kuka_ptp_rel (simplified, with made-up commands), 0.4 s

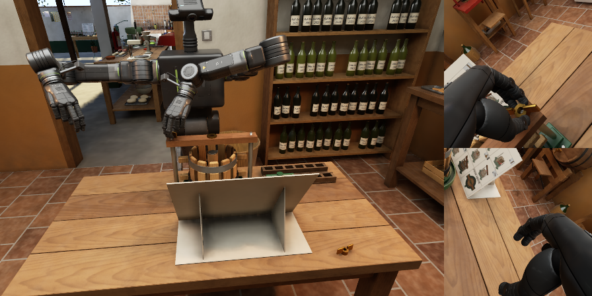R joints 114 87 -94 106 108 -72 -20, 406 -394 345, 0 0 -100, 77 64 0, 66, tips 15 6 124, 23 87 126, 6 87 125, -10 40 66, -22 39 59. L joints 112 17 -103 121 63 -62 97, 373 -84 281, -4 -17 -98, -92 38 -3, 12, tips 16 -34 124, 24 -61 126, 6 -62 125, -10 -43 56, -22 -42 51. Torso joints 298. Base. Camera 1272 27 664, -89 7 -45, 9 100 -2

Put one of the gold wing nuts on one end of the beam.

R: GRIP(65.7)
L: PTP_REL {A1 0.10, A2 0.01, A3 0.12, A4 -0.06, A5 0.21, A6 -0.03, A7 -0.12}
L: GRIP(14.7)
L: SET_thumb({thumb_x 0.2, thumb_y 18.1, thumb_z 5.6})
L: SET_index({index_x 2.3, index_y -11.1, index_z 3.4})
L: SET_middle({middle_x 0.2, middle_y -10.1, middle_z 3.0})
